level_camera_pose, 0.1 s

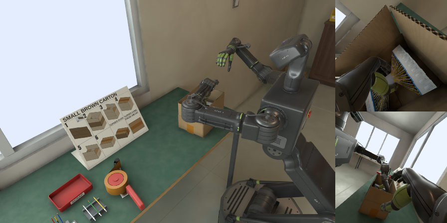R 325 663 1368, -23 74 -63, -55 -63 -55, 84, tips 15 -2 124, 21 96 125, 4 96 126, -12 96 122, -27 96 106. L 157 872 1187, 20 96 -17, 73 -26 -63, 28, tips 15 -24 124, 21 -67 125, 4 -67 125, -12 -66 122, -28 -79 109. Base. Camera 942, -4 58 81, 100 6 0
R581666592477574437445437445084t500500500i500500500m500500500r500500500l500500500 L539718547520596483573474437028t500500500i500500500m500500500r500500500l500500500 B500500500

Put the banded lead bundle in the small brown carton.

Rt500500499l500501499 L539724547520597483573474437013t500472491i500516495m500510496r500505498
